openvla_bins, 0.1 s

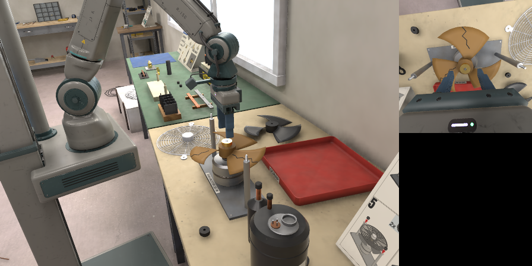R 74 -12 876, 8 89 45, -25 -42 87, 56. Camera 560, -8 -89 -44

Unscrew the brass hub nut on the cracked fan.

127 128 128 127 129 127 130
